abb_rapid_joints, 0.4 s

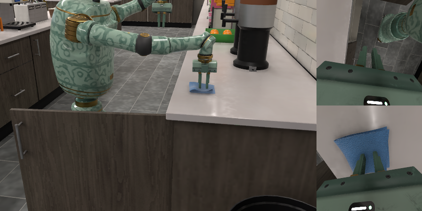R joints 91 12 -77 46 111 -110 -25, 653 -146 888, 1 0 -100, 100 5 1, 22. L joints 122 69 -82 121 160 -116 7, 387 256 1106, 1 -29 -96, -100 0 -1, 14. Torso joints 269. Camera 659 -1584 1366, -14 91 -38, 99 16 1
T_ROB_R: MoveAbsJ [90.5,12.0,-77.2,46.0,110.9,-109.9,-24.7], vmax, fine, tool0;
T_ROB_R: g_MoveTo 21.6;
T_ROB_L: MoveAbsJ [121.8,69.5,-82.3,121.0,159.7,-116.3,6.7], vmax, fine, tool0;
T_ROB_L: g_MoveTo 14.3;
Set_torso [268.6];

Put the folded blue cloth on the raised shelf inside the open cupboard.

T_ROB_R: MoveAbsJ [88.7,20.8,-79.3,68.6,114.0,-111.8,-8.3], vmax, fine, tool0;
T_ROB_L: MoveAbsJ [121.8,69.4,-82.3,120.9,159.7,-116.4,6.8], vmax, fine, tool0;
